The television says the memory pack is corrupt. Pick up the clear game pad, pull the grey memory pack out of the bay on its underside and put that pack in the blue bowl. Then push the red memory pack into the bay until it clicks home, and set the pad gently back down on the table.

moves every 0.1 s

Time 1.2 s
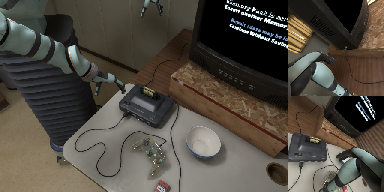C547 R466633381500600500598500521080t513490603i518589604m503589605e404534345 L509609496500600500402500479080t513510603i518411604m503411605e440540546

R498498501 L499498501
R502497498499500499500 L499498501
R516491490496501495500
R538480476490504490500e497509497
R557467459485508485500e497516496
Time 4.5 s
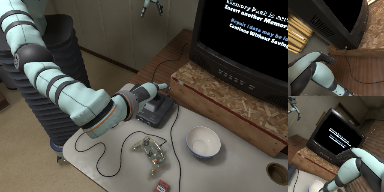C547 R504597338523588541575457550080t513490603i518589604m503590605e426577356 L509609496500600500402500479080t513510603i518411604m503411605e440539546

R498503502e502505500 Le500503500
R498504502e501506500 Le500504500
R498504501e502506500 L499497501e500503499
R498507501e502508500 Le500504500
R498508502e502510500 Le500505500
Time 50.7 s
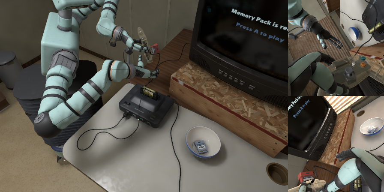C547 R505629420529519594579551466080t513490603i518589604m503589605e418636345 L500623447591535523472510595064t512498604i518422605m503421605e454590531

R496490500491497498500 L498494498490490510500
R496490500491498498500 L498494498490490510500t503464494
R497490500491498499500 L497494499490490510500e496496491
R497490500491497499500 L497494499489490510500e496496491
R497490500491497498500 L498493499489490511500
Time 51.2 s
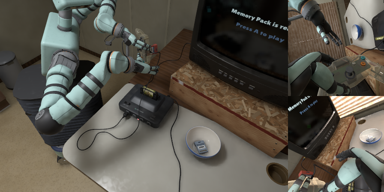C547 R504625419525534591582543462080t513490603i518589604m503589605e420631346 L499622446576557530451520585064t513498605i518422605m503421605e452588527

R497490499491498498500 L498493499489489511500
R496490500491498499500 L498494499489489511500
R496490500490497499500 L498494498490490511500
R497490500491497498500 L498494499490490511500
R496490501492497498500 L498495500489489511500
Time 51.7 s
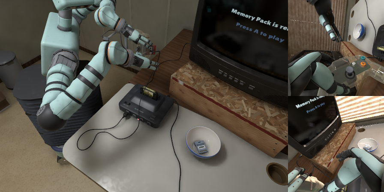C547 R503621418522549585585534459080t513490603i518589604m503589605e423627347 L499621445554578531430522568064t513498605i518422605m503421605e451587523

R495492502493495498500 L497496500489490510500
R494494503494494498500 L496496500490490510500
R493495504495493498500 L496497501490490510500
R492496504496492497500 L496499501489490511500
R492496505496492497500 L496499501489489511500
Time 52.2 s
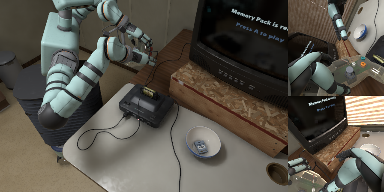C547 R499619420513557581591526467080t513490603i518589604m503589605e424626347 L496621445531593522414517548064t513498605i518422605m503421605e450586521

R492496505496492497500 L495499501489489511500
R491496505496491497500 L495499501489489511500
R491496505496491497500 L495499502489489511500
R492496505496492497500 L495499502489490511500
R492496505496492497500 L496499502489490511500
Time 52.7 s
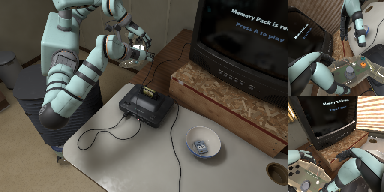C547 R495618422504563578596518480080t513490603i518589604m503589605e425626348 L494622444507600505404505526064t513498605i518422605m503421605e450586521

R492496505496492497500 L496499502490490511500
R493497504497492498500 L495499501491491510500
R495497502498495499500 L496499501494494506500
L498498501
R498498501
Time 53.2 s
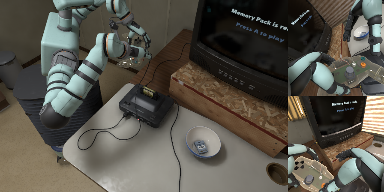C547 R493617423499566575598515489080t513490603i518589604m503589605e426626348 L492623444495600494401496515064t513498605i518421605m503421605e451587523

hold
hold
hold
R499499501
R500499501
hold
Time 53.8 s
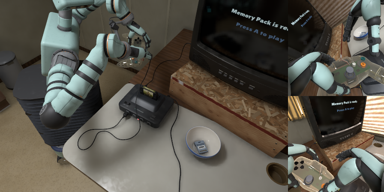C547 R493618423499566576598515489080t513490603i518589604m503589605e426625348 L492623444495600495401496515064t513498605i518421605m503421605e451587522

hold
hold
R496497502499497498500 L497498501496496504500
R493496504497494497500 L496499502492492508500
R494497504497495498500 L497499502493493507500
R496497503499497499500 L497499502496496505500
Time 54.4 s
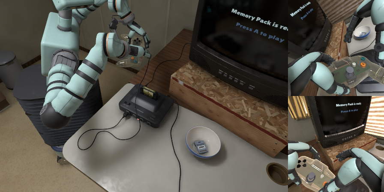C547 R492617424496568573599512494080t513490603i518589604m503589605e426625348 L491623444488598486401489508064t513498605i518421605m503421605e451587524

hold
R498498501500499500500
hold
hold
L499498501499500500500
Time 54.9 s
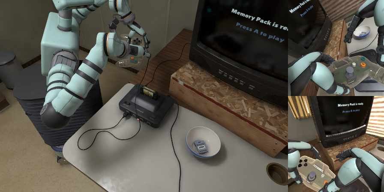C547 R492617424495568573599512496080t513490603i518589604m503589605e426625348 L491623444486598484401486507064t513498605i518421605m503421605e451587524

hold
hold
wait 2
R497504506t500502501i500498501m500498500
R495510512500501500500
R494515517
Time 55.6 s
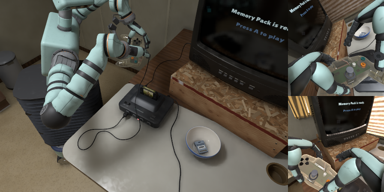C547 R491620426495568573599512495080t513491604i518588605m503588605e426626348 L491624444485598484401486507064t513498605i518421605m503421605e451588524

R493517520500501500500
R495515518
R498512514
R500507509
R500503505
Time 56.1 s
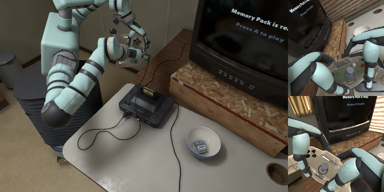C547 R490628434496568573599512494080t513492604i518588605m503587605e427625348 L491624444485598484401486507064t512498604i518422605m503421605e451588524

R499500503i500499500
R499499502
hold
Rt500503501i500501500m500498500
Rt500508501m500492500 L499497501
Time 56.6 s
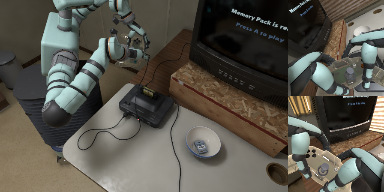C547 R490628435496568573599512494080t513492604i517585605m503587605e427624348 L491624444485598484401486507064t511498604i518422605m503421605e451588524

Rt500513501m500488500
Rt500506501m500488500
Ri500496501m500501500
Rt500515502i500486503m500497500
Rt501530500i500478503m500493500
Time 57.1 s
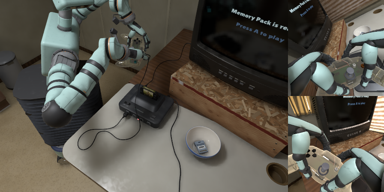C547 R490628435496568573599512494071t513498605i517584606m503579605e427624348 L491623444485598484401486507064t511498604i518422605m503421605e451588524

Rt501536498i500478502m500490499
Rm500492499
L499498501t504472498i499518500m501509500
Rm500494500 Lt501490500i500506500m500503500
Lt500501500i500499500m500499500
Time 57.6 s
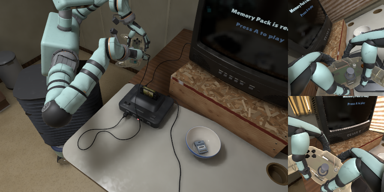C547 R490628435496568573599512494068t512499605i518582606m503577605e427624348 L491624444486598484401486507065t511499604i517422605m503421605e451588524

Lt500501500
Lt500501500i500498500m500498500
Lt500501500i500497500m500497500
Rt504535498i499481502 Lt500505500i500494500m500494500
Lt501506500
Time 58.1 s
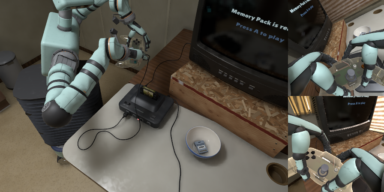C547 R490629435496568573599512494068t511499605i518582606m503577606e427624348 L491623444486598484401486507076t511505604i518416605m503416605e451588524

Lt502504500i500498500m500498500
Lt502501500i500501500
Rt506535498i498481502 L498498501t501502500i500498500m500497500
L499492502i500496499
R498499500 L500484503
R498501498500500499500 L502475505
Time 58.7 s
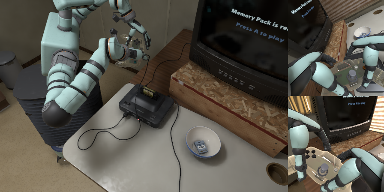C547 R490629435496568573599512494068t513499605i517582606m503577606e427624348 L492620444485598484401486507080t513509604i518412604m503412605e451587524

R499504493500499498500 L503469506
R502507482499497496500 L502472505
R505508471497495494500 L501480504
R508507463496493493500 L500489502
R509506457496492491500
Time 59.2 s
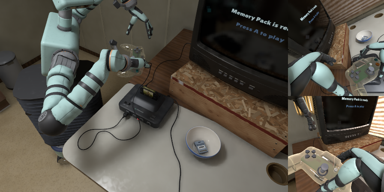C547 R493634422497571571600503501068t513499605i517582606m503577606e421635346 L493609446485598484401486507080t513509604i518411604m503412605e448583522

R510506454496492490500
R511506452495492489500
R511506451495492489500
R511506451495491489500
R511506450495491489500
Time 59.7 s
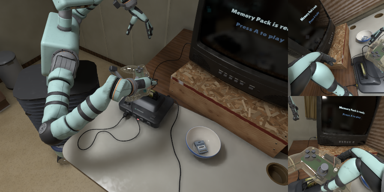C547 R500639395501576564597484518068t513499605i517582606m503577606e417649346 L493609446486598484401486507080t513509604i518411604m503412605e448583522

R511508451495492490500
R510513454495492490500t502535498i499482502
R509518458495493491500
R508527464496494492500
R507534468497495493500
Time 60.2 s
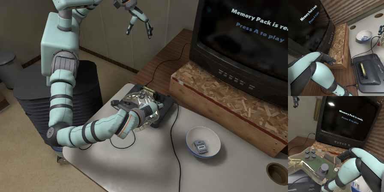C547 R506650370506580559589469534068t512499605i517582606m503577606e421657349 L493609446486598484401486507080t513509604i518411604m503412605e448583522

R506536471497495494500
R505536472496495494500
R505538472496496494500
R506539472497496494500
R505537473497496494500
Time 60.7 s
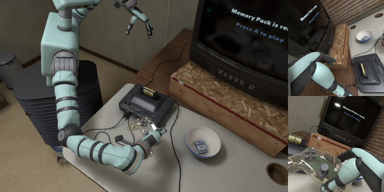C547 R510672353510582556580460544068t512499605i517582606m503577606e427665353 L493609446486598484401486507080t513509604i518411604m503412605e448583522

R505532475496496495500
R503522482497497497500
R501512490498498498500
R500504496
hold
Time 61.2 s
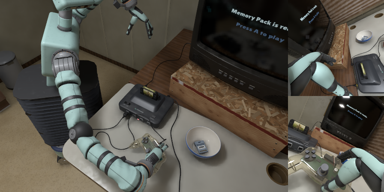C547 R512685345512583554575457550068t512499605i517582606m503577606e436665355 L494609446485598484401486507080t513509604i518411604m503412605e448583522

hold
hold
hold
hold
R498496500
hold
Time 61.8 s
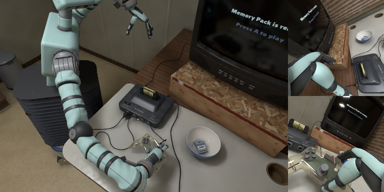C547 R512684344512584554576457550068t512499605i517582606m503577606e436664355 L494609446485598484401486507080t513509604i518411604m503412605e448583522

hold
hold
R499500502499500499500
R499503503
R499505503499500499500
R500507503
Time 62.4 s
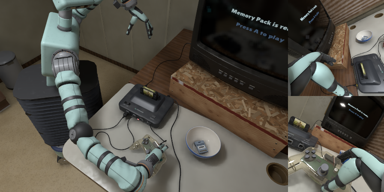C547 R512687345514584552575457550068t512499605i517582606m503577606e436666356 L493609446485598484401486507080t513509604i518411604m503412605e448583522

R499506502499500499500
R499503501t504535498i500483502
R499500501
R498499501
hold
hold
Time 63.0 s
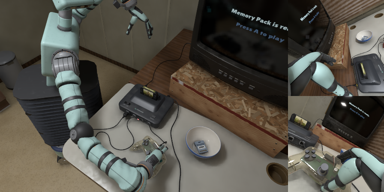C547 R512690345514585552575457551068t513499605i518582606m503577606e436667356 L493609446485598484401486507080t513509604i518411604m503412605e448583522

hold
hold
L498498501
R498499502
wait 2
R499499501
hold
Rt502527500i499488502m500495500
Rt500509501i500496501m500498500
Rt500499500i500501500m500501500
Rt500499500i500502500m500501500
Rt500498500m500502500
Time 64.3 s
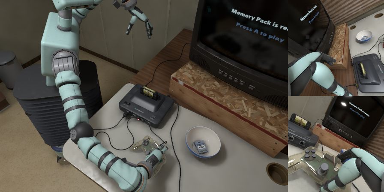C547 R512690345514584552575457551074t514495605i518584606m503579606e436667356 L493609446485598484401486507080t513509604i518411604m503412605e448583522

Rm500502500
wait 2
Rt500501500m500502500
R498494499499501499500t499500500m500503500
R497489496498501498500
R495480492496502497500t500499500
R494472489494504496500i500502500m500502500
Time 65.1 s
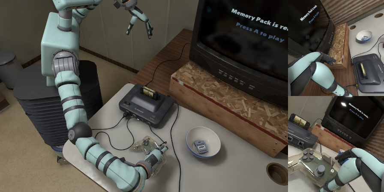C547 R512686343517586548575457551076t513494605i518583606m503583606e434666355 L494609446485598484401486507080t513509604i518411604m503412605e448583522

R494464489492505495500t500498500i500504499m500506500
R494459491491505494500t500498499i500505498
R495458494491505494500t500498499
R496459496492504494500t500498499
R497468497494503495500t500499500
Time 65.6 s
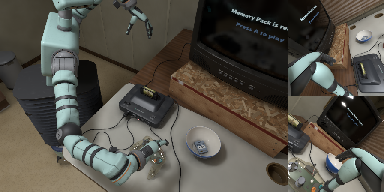C547 R510665337530590532575457551080t513491603i518585606m503588606e427660351 L493609446485598484401486507080t513509604i518411604m503412605e448583522

R498480499496502497500
R498489500498501498500
hold
hold
hold
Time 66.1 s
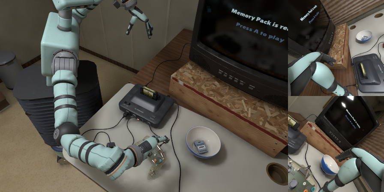C547 R510660336533590528575457551080t513491604i518585606m503588606e425658350 L493609446485598484401486507080t513509604i518411604m503412605e448583522

hold
hold
hold
hold
hold
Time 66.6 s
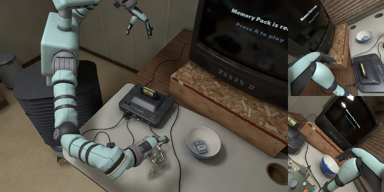C547 R510660336533590528575457551080t513491604i518585606m503588606e425658350 L493609446485598484401486507080t513509604i518411604m503412605e448583522

done
